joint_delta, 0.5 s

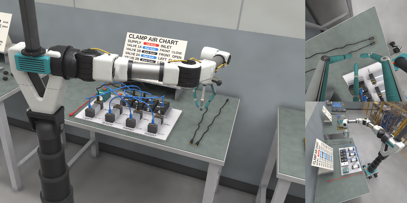R joints 81 89 -87 70 -89 84 45, 411 -679 1008, 0 0 -100, -43 90 0, 32, tips 0 -22 200, 19 11 199, -19 12 200. Torso joints 453. Base. Camera -1025 -636 1803, 86 14 -48, 18 -98 5

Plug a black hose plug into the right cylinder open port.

R421607439618543366727498t500500500i499500500m501499500 B500500500
